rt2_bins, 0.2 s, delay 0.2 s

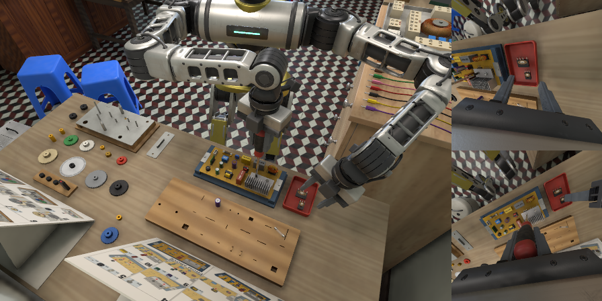R 397 92 170, 0 -1 -100, 43 90 0, 29. L 441 248 50, -7 -34 -94, 52 79 -32, 50. Base. Camera 838 124 673, -61 -17 -77, -24 97 -2

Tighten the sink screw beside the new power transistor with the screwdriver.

0 128 128 128 128 128 44 254 128 128 128 128 128 128 139 128 128 128
